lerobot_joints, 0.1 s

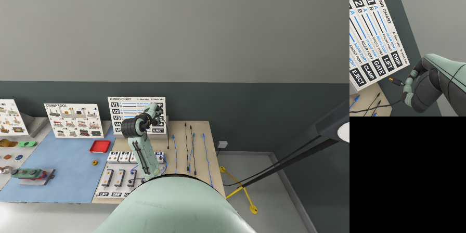R joints -28 14 138 -38 -100 -17, 560 89 372, 32 -47 -82, 95 20 25, 0, tips 23 46 130, 25 62 132, 8 54 76, -13 52 67. Torso joints 705. Base. Head 0 49. Camera 108 0 903, 66 0 -75, 0 -100 0
{"j1.pos": -27.9, "j2.pos": 14.4, "j3.pos": 138.1, "j4.pos": -38.0, "j5.pos": -99.7, "j6.pos": -16.8, "grip.pos": 0, "thumb_x.pos": 22.8, "thumb_y.pos": 45.6, "thumb_z.pos": 129.6, "index_x.pos": 25.1, "index_y.pos": 61.8, "index_z.pos": 131.8, "middle_x.pos": 8.3, "middle_y.pos": 54.2, "middle_z.pos": 75.7, "ring_x.pos": -13.5, "ring_y.pos": 52.3, "ring_z.pos": 66.7, "t1.pos": 705.0, "forward.pos": 0.0, "left.pos": 0.0, "turn_left.pos": 0.0, "pan.pos": 0.1, "tilt.pos": 48.8}

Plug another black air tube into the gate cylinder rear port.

{"j1.pos": -28.6, "j2.pos": 16.6, "j3.pos": 137.3, "j4.pos": -38.0, "j5.pos": -100.0, "j6.pos": -24.9, "grip.pos": 0, "thumb_x.pos": 23.7, "thumb_y.pos": 58.5, "thumb_z.pos": 122.7, "index_x.pos": 28.1, "index_y.pos": 48.7, "index_z.pos": 122.7, "middle_x.pos": 8.3, "middle_y.pos": 54.2, "middle_z.pos": 75.8, "ring_x.pos": -13.4, "ring_y.pos": 51.9, "ring_z.pos": 67.1, "t1.pos": 705.0, "forward.pos": 0.2, "left.pos": 0.0, "turn_left.pos": 0.0, "pan.pos": 0.1, "tilt.pos": 48.8}
